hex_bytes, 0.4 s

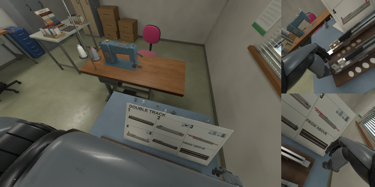R 370 616 -74, 0 100 0, 37 0 93, 29, tips 17 24 123, 26 69 125, 6 70 124, -13 40 66. L -297 697 53, 0 100 0, -30 0 -95, 29, tips 17 -24 123, 26 -69 125, 6 -70 124, -13 -40 67. Base. Camera 745, 0 81 59, 100 0 0

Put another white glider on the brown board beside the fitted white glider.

800800800800800800B0F80080080080080080080080080080080080087580081A800800800B36800800800800800800800800800800800800800800800
